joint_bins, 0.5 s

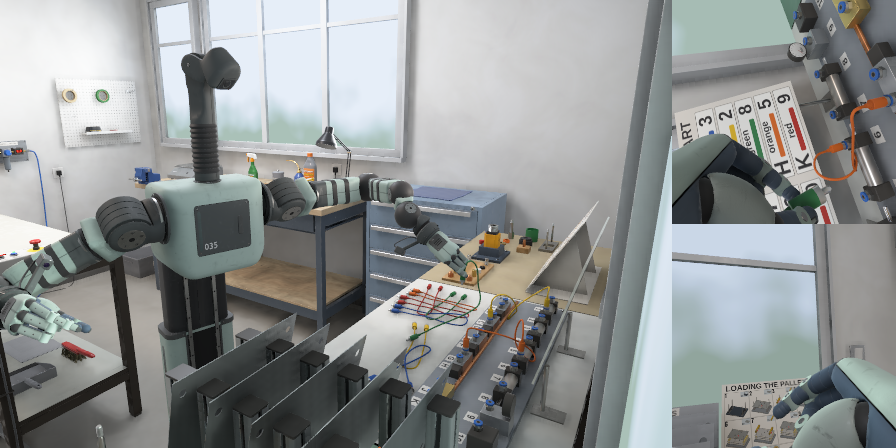R joints 147 124 58 120 37 -10 -53, 448 -387 320, 57 72 -41, 81 -37 46, 17, tips 13 19 105, 13 60 105, 5 37 62, -8 34 55. L joints 139 89 47 117 47 31 -120, 504 462 217, 35 61 -71, -87 49 -2, 2, tips 16 -29 104, 13 -50 105, 6 -37 53, -8 -37 47. Torso joints 791. Base. Camera 1168 -483 632, -75 61 -25, 63 78 -1

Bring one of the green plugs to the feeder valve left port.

128 128 129 128 128 128 128 53 128 128 128 128 128 128 128 128 128 128 128 128 58 100 104 81 26 130 103 1 128 128 128 128 128 128 128 128 128 128 128 128 127 128 128 128
